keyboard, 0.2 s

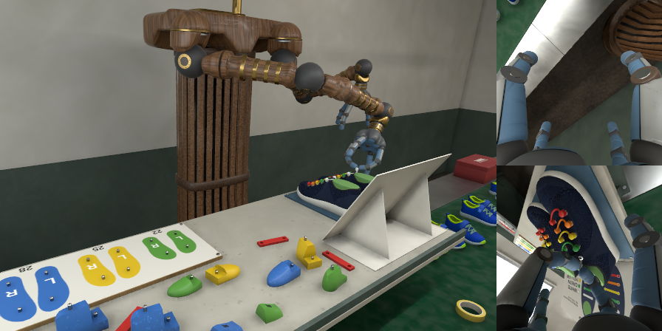R 452 428 1354, -43 74 -52, 75 -2 -66, 5, tips 0 -12 163, 115 0 177, 0 12 163, -115 0 177. L 560 337 1800, 0 100 0, -79 0 -62, 195, tips 0 110 179, 110 0 179, 0 -110 179, -110 0 179. Base. Camera 557, 1 31 95, 100 -4 0

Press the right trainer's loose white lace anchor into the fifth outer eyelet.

R> a3 f1 w1 k2 q1 j1 x5
